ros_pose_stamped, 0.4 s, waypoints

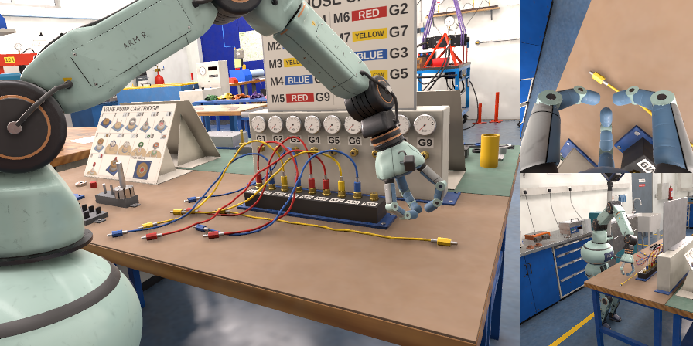R 504 -405 861, 1 -40 -92, -3 92 -40, 20, tips 0 -18 132, 15 9 132, -16 9 133. Base. Camera -315 -592 1179, 80 55 -25, 55 -83 -9
pose: {position: {x: 0.5040, y: -0.4053, z: 0.8612}, orientation: {x: -0.015, y: 0.979, z: -0.204, w: 0.000}}
gripper: {position: 0.0203}
thumb: {thumb_x: 0.0000, thumb_y: -0.0184, thumb_z: 0.1325}
index: {index_x: 0.0154, index_y: 0.0093, index_z: 0.1323}
middle: {middle_x: -0.0157, middle_y: 0.0087, middle_z: 0.1329}
base: {forward: 0.0000, left: 0.0000, turn_left: 0.000}

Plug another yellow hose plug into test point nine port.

pose: {position: {x: 0.5054, y: -0.4377, z: 0.8103}, orientation: {x: -0.035, y: 0.977, z: -0.209, w: 0.006}}
gripper: {position: 0.0199}
thumb: {thumb_x: 0.0000, thumb_y: -0.0183, thumb_z: 0.1322}
index: {index_x: 0.0155, index_y: 0.0086, index_z: 0.1322}
middle: {middle_x: -0.0156, middle_y: 0.0087, middle_z: 0.1330}
